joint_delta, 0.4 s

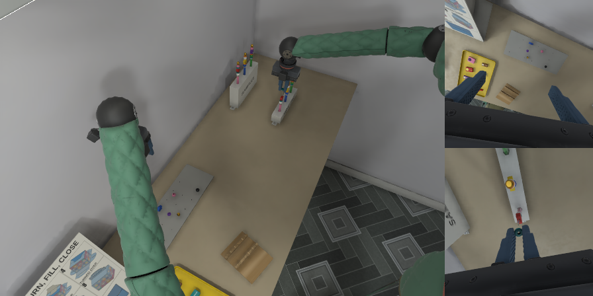R joints 64 88 -82 84 90 -71 -85, 609 -855 189, 0 0 -100, -99 15 0, 13. L joints 71 0 -51 70 56 -116 55, 889 -150 421, 0 0 -100, 0 -100 0, 110. Torso joints 834. Base. Camera 501 207 1123, 22 -56 -80, -94 -33 -2

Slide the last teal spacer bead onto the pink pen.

R492498497488504510491497 L500500500501500500500500
